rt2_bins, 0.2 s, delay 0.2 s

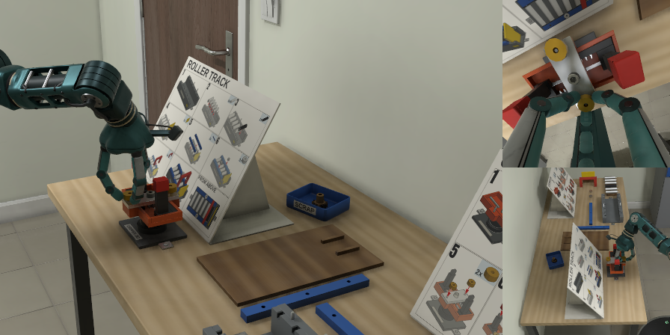R 224 -364 94, 0 0 -100, -98 -18 0, 22, tips 0 -19 153, 16 9 154, -17 10 153. Base. Camera -615 -1254 646, 75 54 -38, 59 -81 1

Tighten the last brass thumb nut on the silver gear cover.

0 128 128 128 128 128 89 247 128 131 127 125 126 126 132 126 126 128 128 128
